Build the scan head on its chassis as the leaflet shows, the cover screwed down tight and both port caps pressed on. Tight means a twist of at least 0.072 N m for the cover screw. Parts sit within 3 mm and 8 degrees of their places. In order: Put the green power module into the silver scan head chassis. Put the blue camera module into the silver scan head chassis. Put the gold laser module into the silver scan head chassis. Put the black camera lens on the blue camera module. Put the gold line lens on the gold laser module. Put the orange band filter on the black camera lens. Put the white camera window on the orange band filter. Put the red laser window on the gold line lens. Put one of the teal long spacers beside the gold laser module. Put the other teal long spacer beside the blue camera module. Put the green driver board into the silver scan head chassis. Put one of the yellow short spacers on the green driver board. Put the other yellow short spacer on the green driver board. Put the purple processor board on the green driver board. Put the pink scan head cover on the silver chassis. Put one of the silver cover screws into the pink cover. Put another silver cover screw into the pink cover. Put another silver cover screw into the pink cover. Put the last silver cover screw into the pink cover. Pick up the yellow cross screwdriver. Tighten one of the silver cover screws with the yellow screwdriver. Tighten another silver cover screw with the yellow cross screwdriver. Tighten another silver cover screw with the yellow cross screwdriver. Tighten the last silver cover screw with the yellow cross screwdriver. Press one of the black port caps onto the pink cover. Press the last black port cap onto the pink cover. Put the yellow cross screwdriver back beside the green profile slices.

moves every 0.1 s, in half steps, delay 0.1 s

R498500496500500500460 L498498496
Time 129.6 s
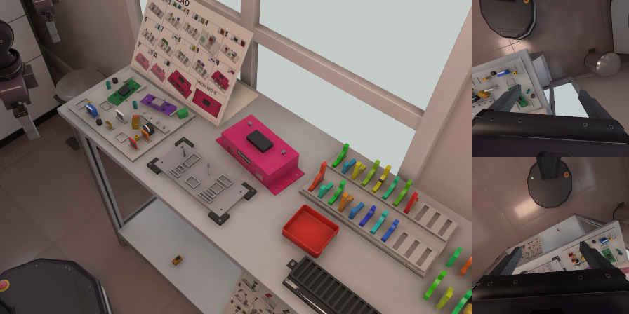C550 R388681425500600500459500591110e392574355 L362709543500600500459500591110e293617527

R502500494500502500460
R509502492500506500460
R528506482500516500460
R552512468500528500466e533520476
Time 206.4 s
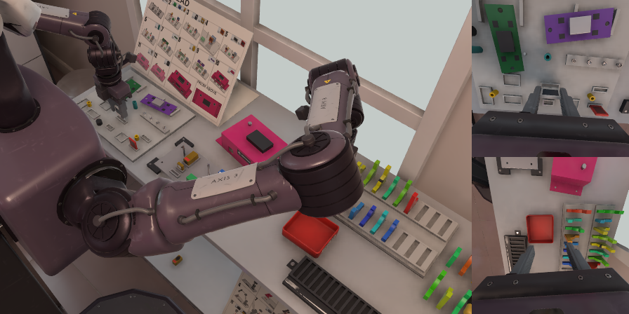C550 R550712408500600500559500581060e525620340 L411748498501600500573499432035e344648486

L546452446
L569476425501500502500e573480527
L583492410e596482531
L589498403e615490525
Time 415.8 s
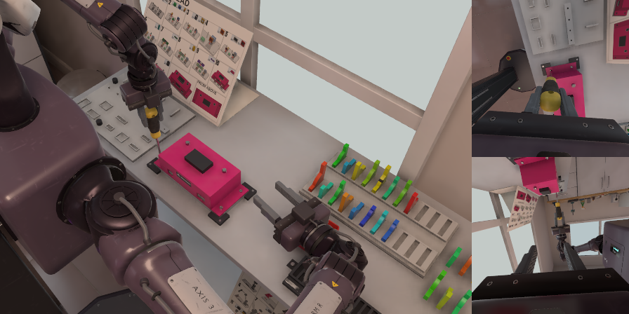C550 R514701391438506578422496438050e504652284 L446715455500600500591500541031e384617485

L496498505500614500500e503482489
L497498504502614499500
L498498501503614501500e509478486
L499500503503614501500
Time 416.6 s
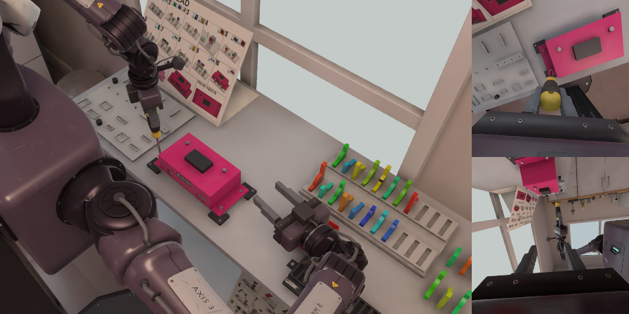C550 R514701391438506578422496438050e504652284 L446715456500600500526500403031e385609480

L501500502502614499500
L500500500502614499500e506498499
L500500500502614499500
L500500500502614499500
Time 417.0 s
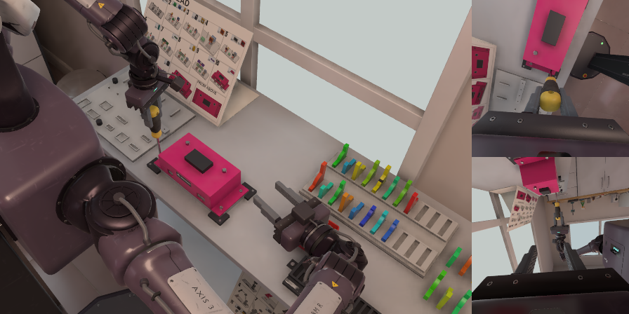C550 R514701391438506578422496438050e504652284 L446715456500600501444500417031e385609480

L499500498500614500500e502500499
L499498498502606499500e499510507
L497490499499560498500
L496482502499506498500
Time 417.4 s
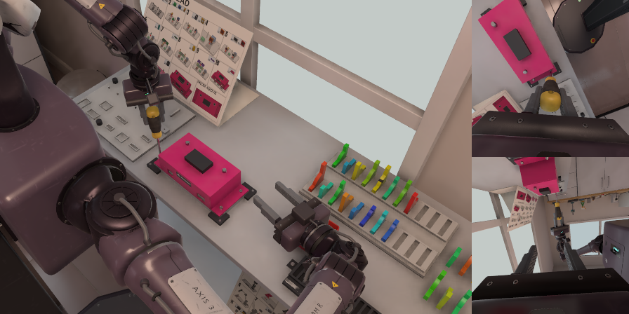C550 R515701391438506578422495438050e504652284 L447715456500600501402500482031e386609480

L494486501500448500500
L493496499500408500500
L496500500499392498500
L496500500499388498500e498516510
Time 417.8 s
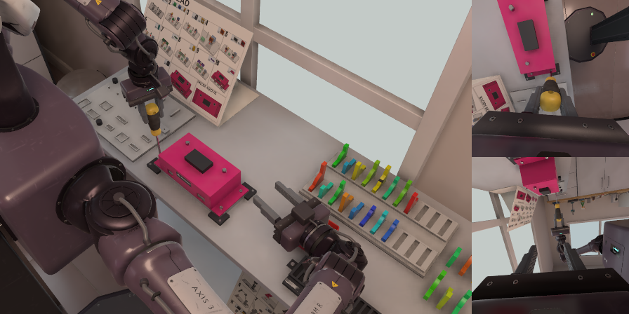C550 R514701391438506578422496438050e504652284 L446713456501600501420501440031e384610481

L496500500498388501500
L495498498500388500500
L495498498500388500500e500516509
L495500498499388498500
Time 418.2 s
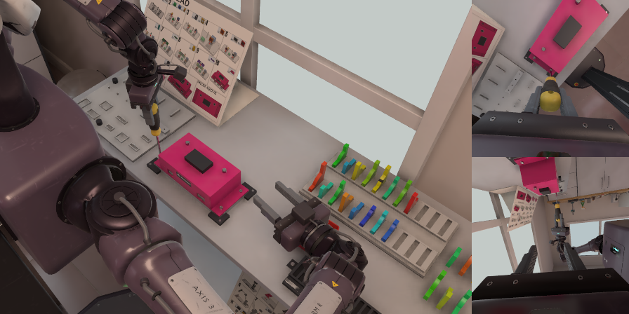C550 R514701391438506578422495438050e504652284 L446713456500600500492500400031e383614484

L496500497499388498500e499514507
L495500498500388500500e504502500
L496498497500388500500
L498498496500386500500e504512507
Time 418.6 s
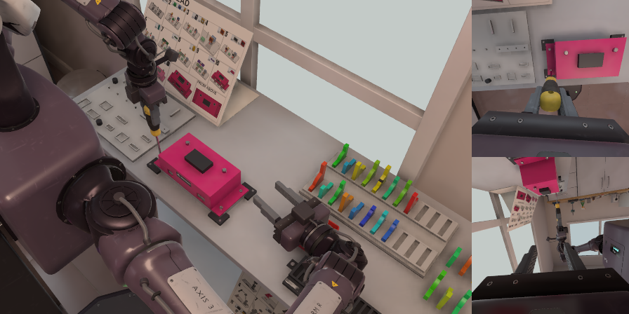C550 R514701391438506578422495438050e504652284 L445714456500600500570500428031e382616485

L498500496500386500500
L497500499500388500500e504512507
L497500499499388498500
L498498496499388498500e503512505
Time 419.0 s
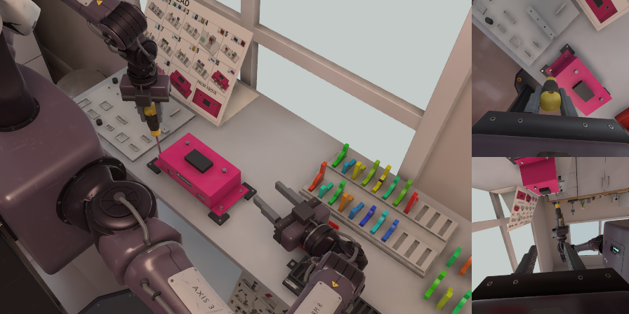C550 R514701391438506578422496438050e504652284 L446714455500600501600500506031e383619486

L498498496498386501500e505496497
L499500498498388501500e506490494
L500500500500388500500
L500498500500386500500e503510505
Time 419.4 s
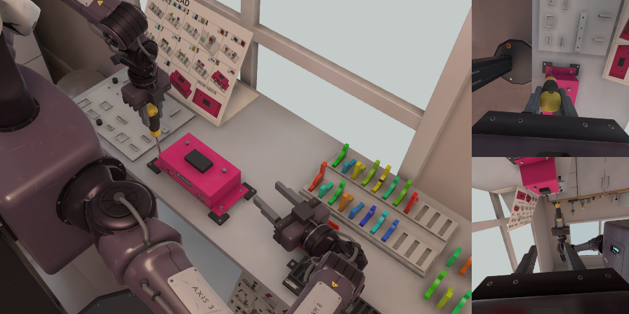C550 R514701391438506578422495438050e504652284 L446714455500600500561500579031e383619486

L498498501499386498500e502498499
L498500501499396498500e503492496
L498500501500436500500
L497498499500478500500
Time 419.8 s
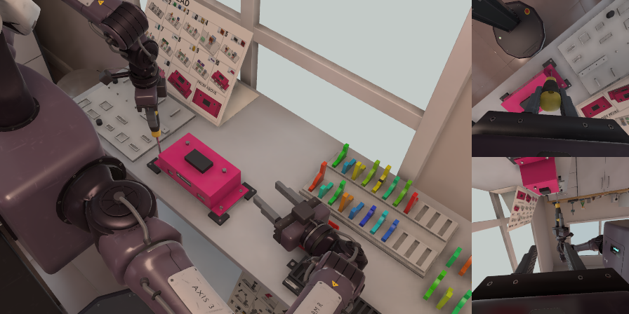C550 R514701391438506578422496438050e504652284 L447714455500600500486500599031e384620487

hold
hold
L496504502500498500500
L496510502500506500500
L496508500500546500500e507494496
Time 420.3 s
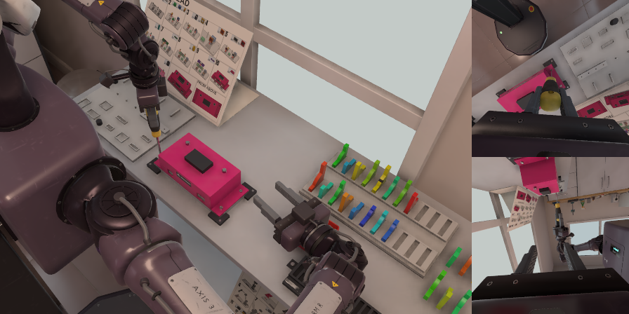C550 R514701391438506578422496438050e504652284 L447714455500600500482500598031e384620487

L496502500500590500500e505486493
L494500501500610500500
L493500499502612499500e502482490
L493500499502614499500
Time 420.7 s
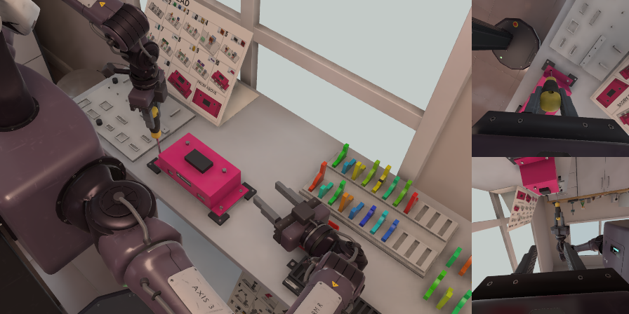C550 R514701391438506578422496438050e505652284 L446715455500600499537501593031e384618486

L494500501502614499500
L495500503501614502500e507486492
L496500505501614502500e508482489
L495500503502614499500
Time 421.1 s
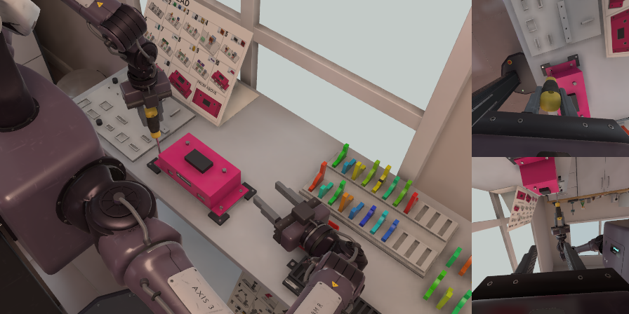C550 R514701391438506578422496438050e505652284 L446715455500600499595500532031e384615484

L495500503502614499500e507480487
L497500504502614499500
L497500504502614499500e510480485
L499500503502614499500
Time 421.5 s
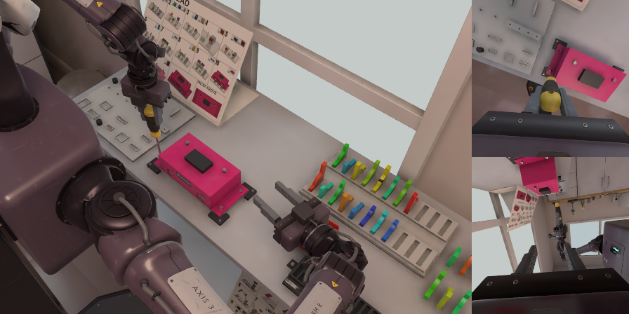C550 R514701391438506578422496438050e505652284 L445715456500600499585499448031e384611482

L499500503502614499500e506502499
L499500503502614499500
L499500503502614499500
L501500502502614499500e507502501
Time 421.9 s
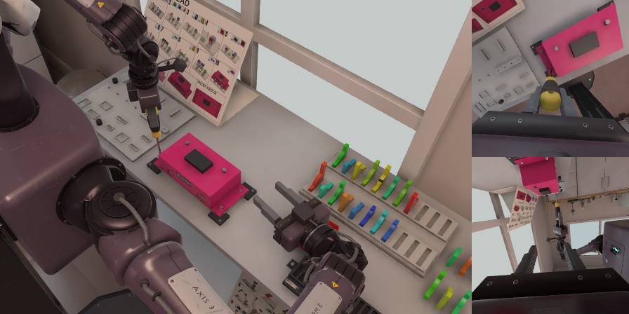C550 R514701391438506578422495438050e505652284 L446715456500600500516500401031e384609481

L500500500502614499500
L500500500502614499500
L500502500500612500500e505504502
L499502498500614500500
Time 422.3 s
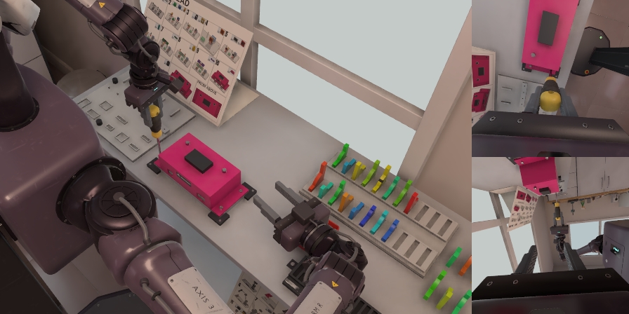C550 R514701391438506578422496438050e505652284 L446715456500600500435500424031e385608480

L499500498499606498500
L496490500499560498500
L496482500502504499500
L496486500502448499500
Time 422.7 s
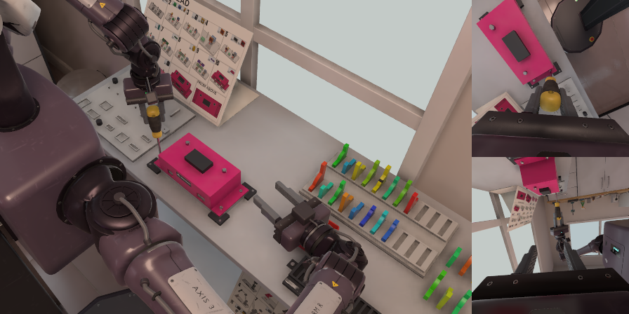C550 R515701391438506578422495438050e504652284 L447715456500600500401500483031e385608479

L496494500500408500500
L494500501500390500500e498516513
L494500501500388500500
L496500500499388498500
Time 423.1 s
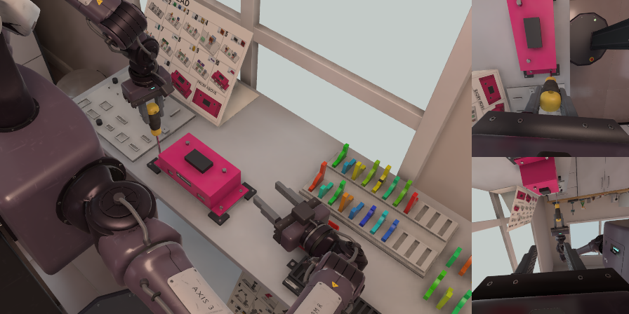C550 R514701391438506578422496438050e504652284 L446713456500600500428500431031e384610481

L495500498500388500500e498516510
L495498498500388500500
L495498498500388500500
L496500497500388500500e501516511
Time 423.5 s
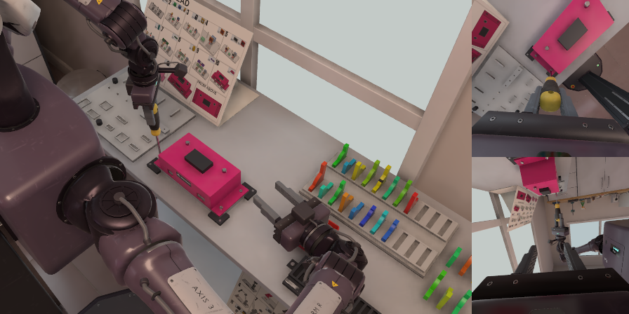C550 R514701391438506578422496438050e504652284 L446714456500600500504500400031e383614483

L496500497500388500500
L496498497500388500500e504504503
L496500497500386500500
L498500496500388500500e504508503
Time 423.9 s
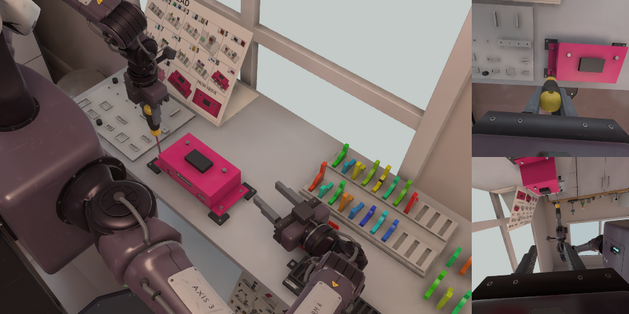C550 R514701391438506578422495438050e505652284 L445714456500600500578500437031e383616485

L498500496500388500500
L497498499500388500500
L497498499500386500500e504514507
L499500498500386500500
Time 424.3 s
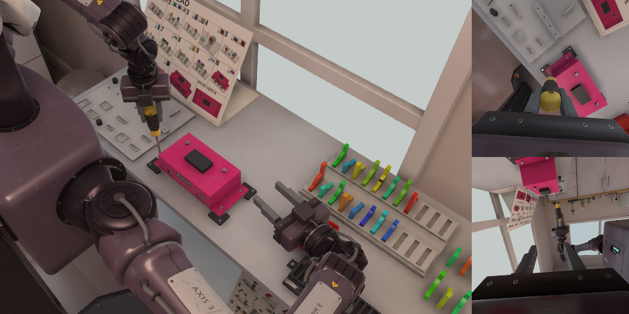C550 R514701391438506578422496438050e504652284 L446714455500600500598500518031e383619486

L499500498500388500500e508498498
L499500498500388500500e506488494
L499498498500388500500
L498498501500386500500e502510504
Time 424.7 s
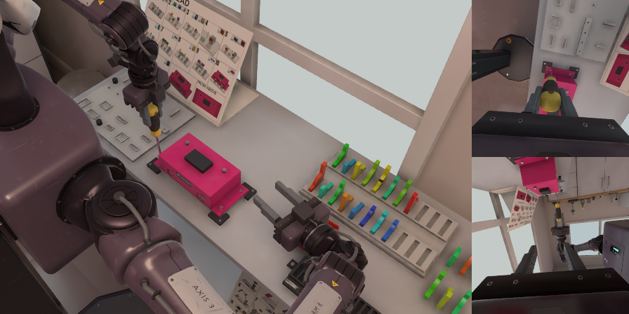C550 R514701391438506578422495438050e505652284 L446714455500600500551500586031e384619487

L499500503500394500500
L498500501500436500500
L497498499499478498500
hold
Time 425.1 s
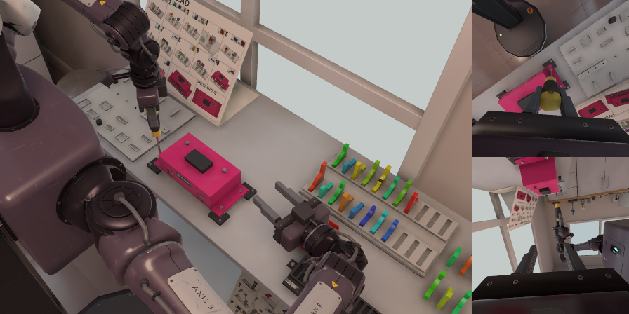C550 R514701391438506578422495438050e504652284 L447714455500600500483500599031e384622487

L497498499500500500500
hold
L496500502
L496506500
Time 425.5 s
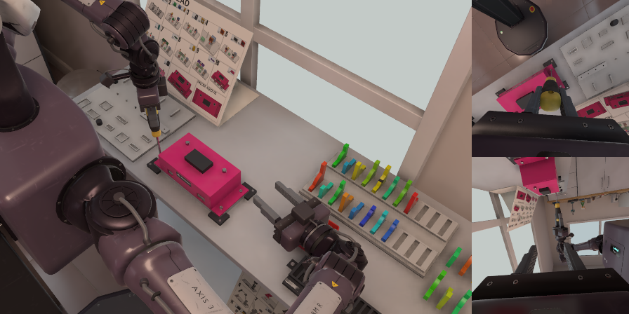C550 R514701391438506578422496438050e504652284 L447714455500600500481500598031e384622487

L497512499500506500500
L497508499500546500500
L495502498500590500500e505486493
L493500499502610499500
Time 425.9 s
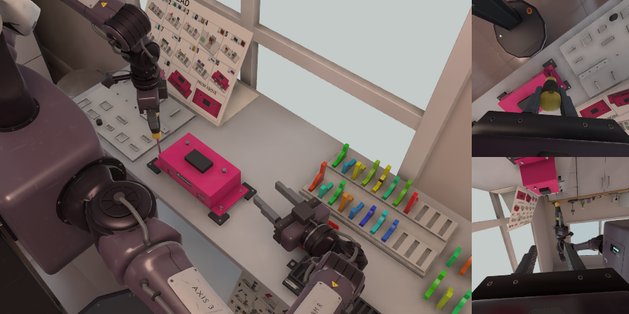C550 R514701391438506578422496438050e504652284 L447716455500600500496500600031e384623488

L493500499502614499500
L494500501501614502500e505482493
L494500501501614502500
L493500504500614500500e503482489
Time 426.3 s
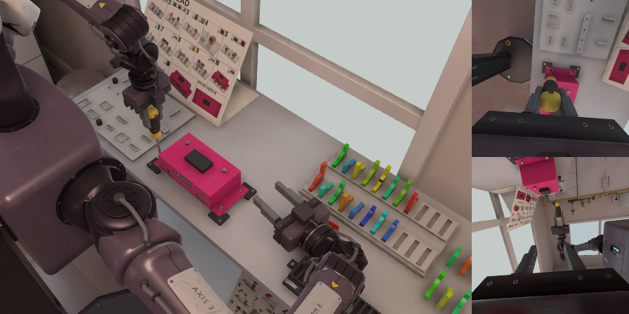C550 R514701391438506578422496438050e504652284 L446716455500600500572500569031e384619486

L493500504500614500500e503480489
L495500503502614499500e506482490
L496500502503614501500
L497500504503614501500
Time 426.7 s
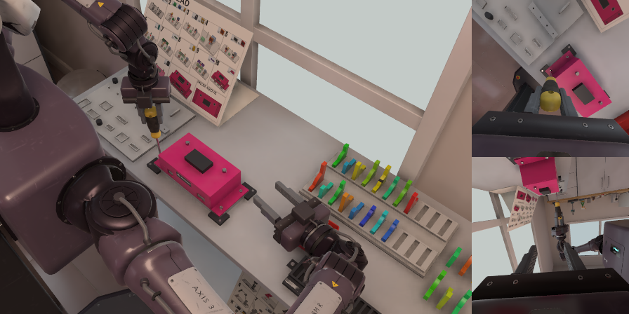C550 R514701391438506578422496438050e505652284 L446716456500600499599500490031e383615484

L497500504501614502500e508482489
L497500504500614500500
L497500504502614499500e509480486
L499500503502614499500
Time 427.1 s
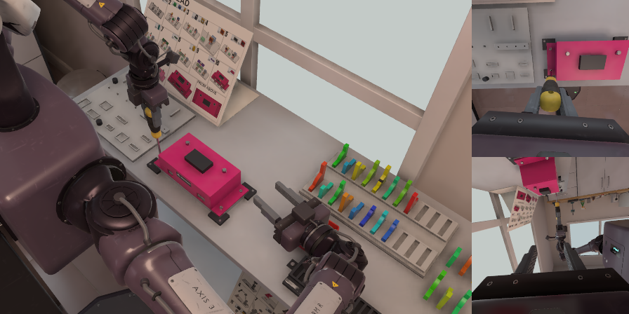C550 R515701391438506578422495438050e505652284 L446716456499600499556500417031e384612482

L499500503502614499500
L500500500502614499500e507498496
L500500500500612500500
L500500500500614500500e508500498
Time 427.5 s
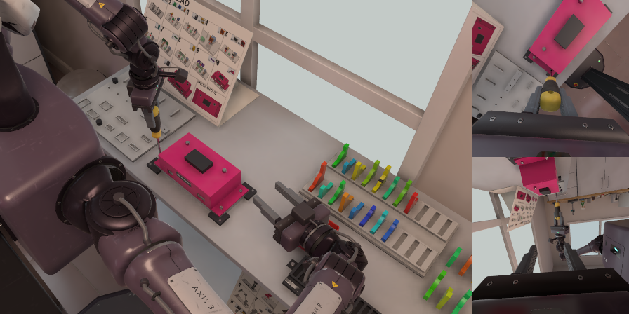C550 R514701391438506578422495438050e505652284 L446716456500600500473500404031e385609480

L500500500500614500500e505504502
L499500498500614500500
L497500499500604500500
L496492500500560500500
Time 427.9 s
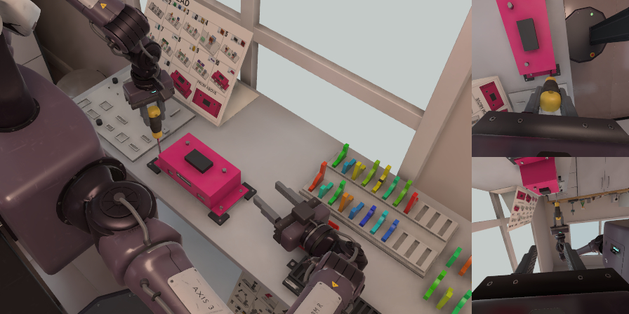C550 R514701391438506578422496438050e504652284 L447716456499600500409499458031e386609480

L496484500500506500500
L496486500500448500500
L496494500502406499500e497512511
L494500501502390499500
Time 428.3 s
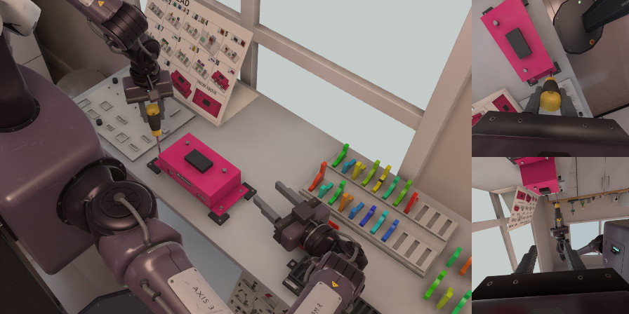C550 R514701391438506578422496438050e504652284 L447714456499600500406499466031e385608479

L496500500500390500500e498516513
L496498500500388500500
L495498498500388500500
L495500498502388499500e498516510
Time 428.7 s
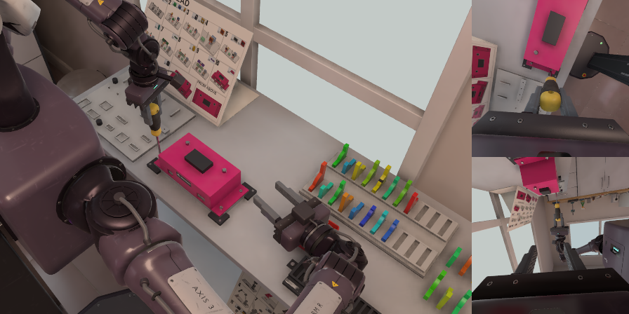C550 R514701391438506578422495438050e504652284 L446714456499600500463500407031e384611482

L495500498502388499500
L496498497502388499500
L495500498500388500500e502514508
L496500497500386500500e502504504
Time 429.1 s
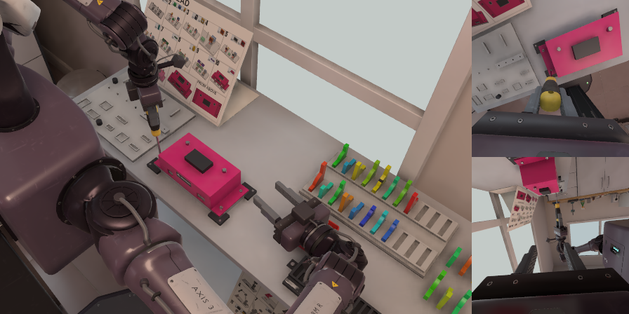C550 R514701391438506578422496438050e504652284 L446714456500600500545501411031e383616484

L496500497500386500500e504504503
L496498497500388500500
L498498496500388500500e503512505
L499500498502388499500
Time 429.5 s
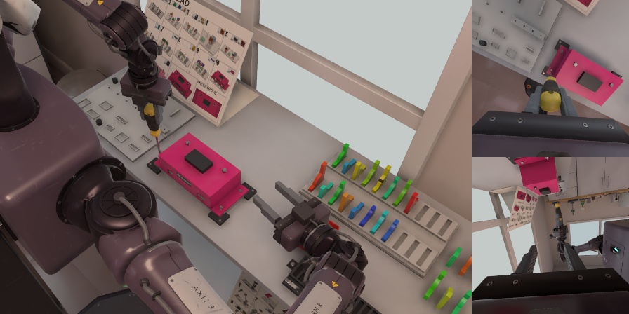C550 R514701391438506578422496438050e504652284 L446714456499600500597501476031e383617486

L499500498502388499500
L499498498500388500500e504514507
L497500499500388500500e506498499
L500500500500388500500e506490494
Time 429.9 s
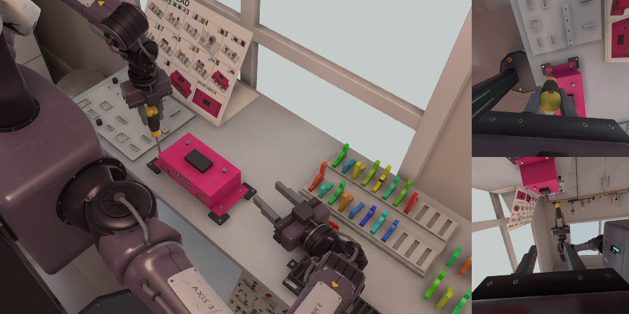C550 R514701391438506578422495438050e504652284 L446714455499600500582500558031e384621487

L500498500500388500500
L500498500500386500500e503510505
L498500501500394500500
L498500501500436500500
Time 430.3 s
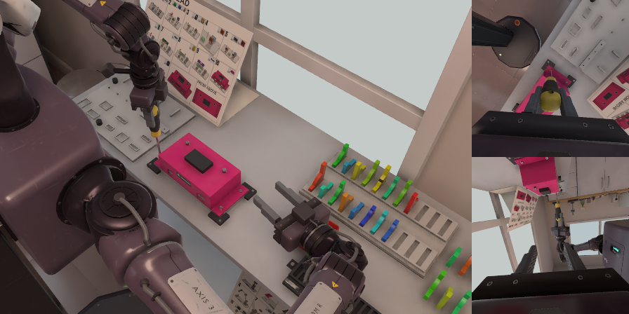C550 R514701391438506578422496438050e504652284 L447714455499600500510500600031e384621487

L496500500500478500500
hold
L497498499
hold
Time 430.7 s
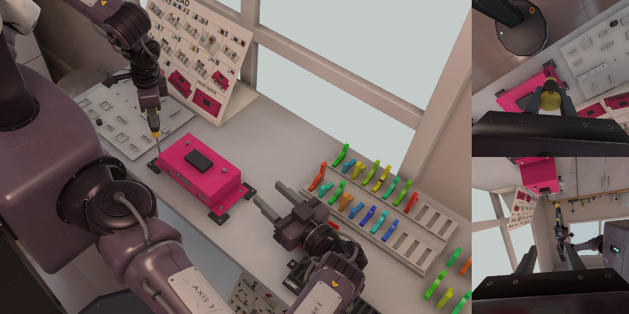C550 R514701391438506578422496438050e505652284 L447714455499600500481500598031e384622487

L497498499501498497500
hold
L497498499
hold
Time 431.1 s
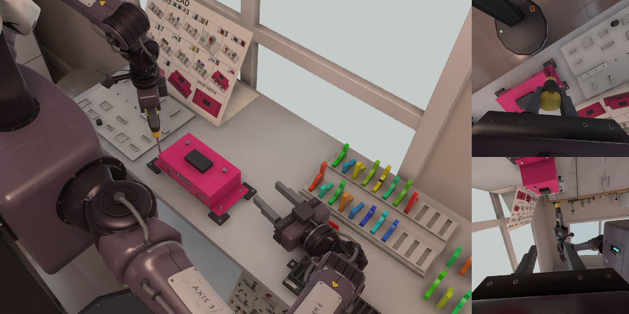C550 R514701391438506578422495438050e504652284 L447714455500600500480500598031e384622488

L497498499
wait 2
L496504500
L496510500500510500500
L495508498500550500500e504496498
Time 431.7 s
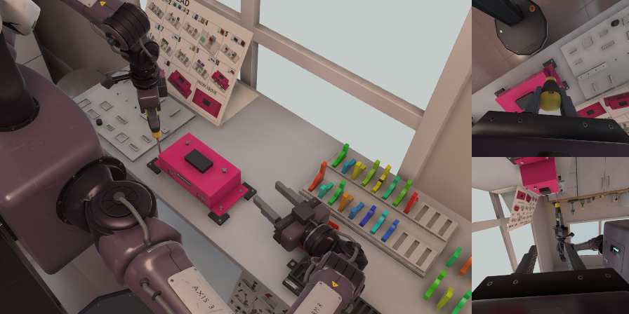C550 R514701391438506578422496438050e504652284 L447715455500600500481500598031e384622488

L495502498500590500500e502486495
L492500498500610500500
L493500499500614500500e501486493
L493500499500614500500
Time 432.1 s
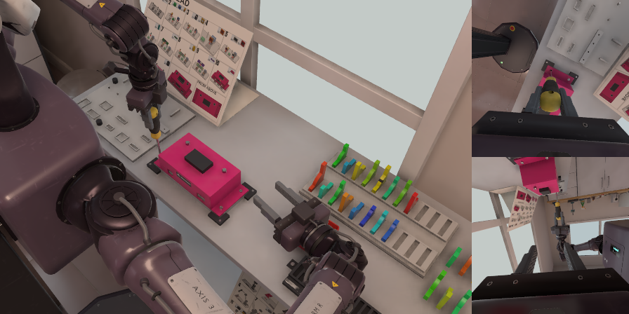C550 R514701391438506578422496438050e505652284 L446716455500600500547500588031e384620487

L494500501500612500500e502484492
L494500501500614500500
L495500503500614500500
L495500503500614500500e505482488
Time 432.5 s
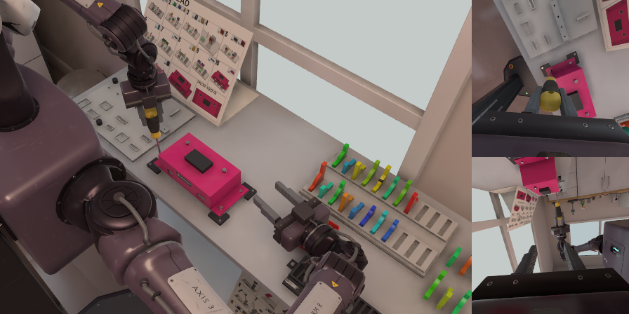C550 R514701391438506578422496438050e504652284 L445716455501600500598499522031e383617485

L496500502502614499500
L496502502502614499500
L499502503503614501500e510482490
L499502503500614500500
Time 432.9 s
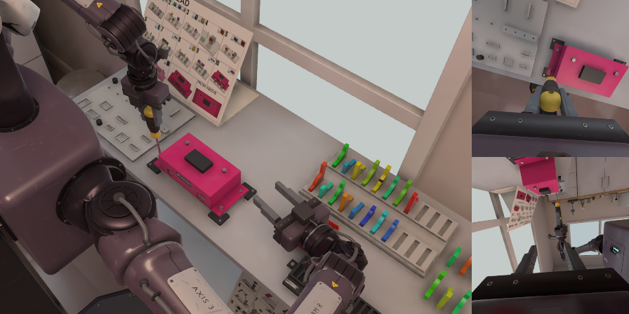C550 R514701391438506578422496438050e504652284 L445716456501600500580500440031e383614483

L499502503500614500500e509482486
L499502503502614499500
L498502501502614499500
L500502500502614499500e507502501
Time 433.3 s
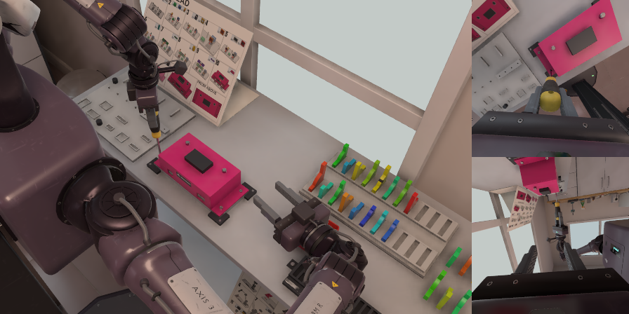C550 R514701391438506578422495438050e505652284 L446716456500600500505500400031e385609481

L500502500500614500500
L501502502500614500500e507502501
L500502500499614498500e504506503
L499502498499614498500
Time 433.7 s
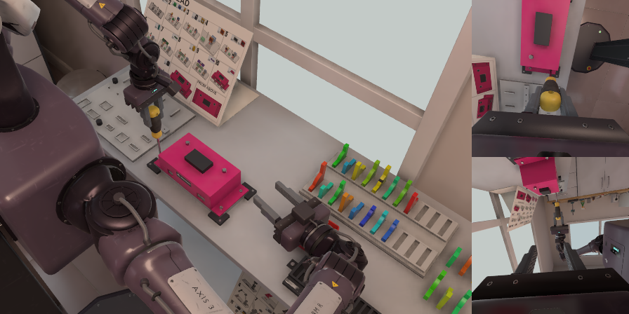C550 R514701391438506578422496438050e505652284 L446716456500600500428500431031e385609480

L498500496499604498500
L496492497500560500500
L497484499500506500500
L496486502499448498500
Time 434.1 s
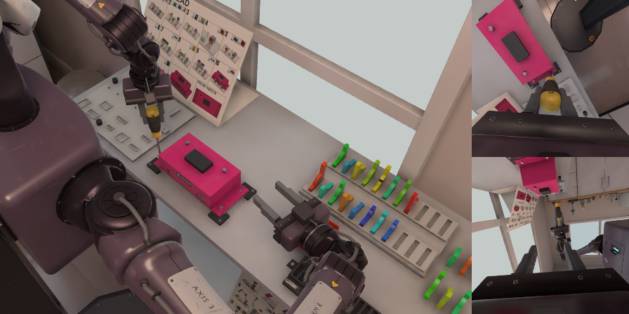C550 R514701391438506578422495438050e505652284 L446715456500600500402500482031e386607479

L495494503499406498500
L494500501500390500500e501516511
L496500500500388500500
L495500498500390500500
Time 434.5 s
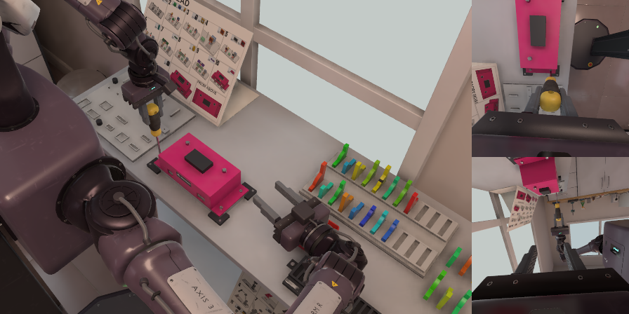C550 R514701391438506578422496438050e504652284 L446714456500600500436500423031e384610481

L495500498500388500500e500516509
L495498498500388500500
L495498498500388500500
L495500498500388500500e502516508
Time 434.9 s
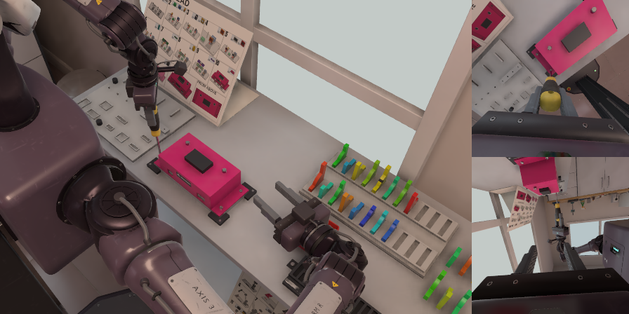C550 R514701391438506578422495438050e504652284 L446714456500600500515500401031e383613483

L496500497500388500500
L498498496500388500500e504514507
L496500497500388500500e504504503
L498500496500386500500
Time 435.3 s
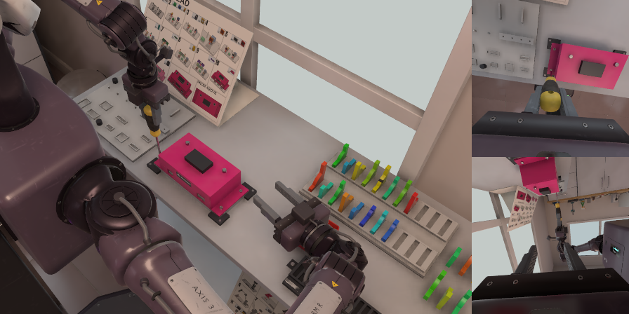C550 R514701391438506578422495438050e504652284 L445714456500600500584500446031e383617485

L498498496500388500500e505510504
L499498498500388500500
L497500499500386500500e503514505
L499500498500386500500
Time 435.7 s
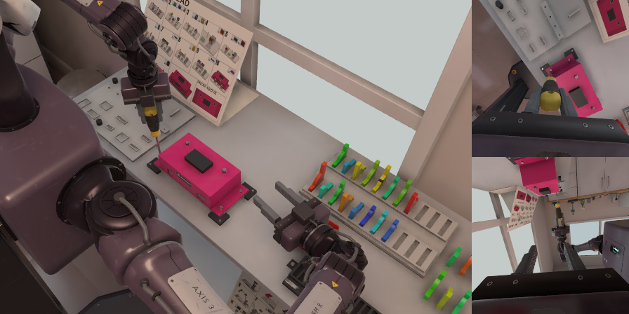C550 R514701391438506578422495438050e504652284 L446714455500600500596500529031e383619486

L499500498500388500500e504512507
L500498500499388498500e503492496
L498500501499388498500
L498498501500388500500e505506502
